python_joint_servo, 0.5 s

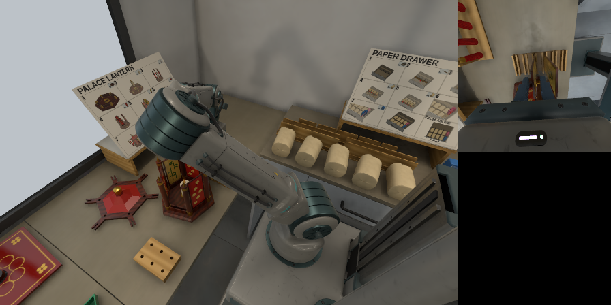R joints 146 -48 100 117 54 65 20, 455 -166 960, 0 0 -100, -100 1 0, 23. Torso joints 513. Base. Camera 101 339 1525, 34 -63 -70, -87 -49 1
arm.servo_j([2.544, -0.843, 1.751, 2.044, 0.944, 1.140, 0.344])
arm.gripper.move(0.023)
torso.move(0.513)
base.move(0.000, 0.000, 0.000)

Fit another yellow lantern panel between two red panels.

arm.servo_j([2.543, -0.842, 1.751, 2.052, 0.946, 1.135, 0.340])
arm.gripper.move(0.000)
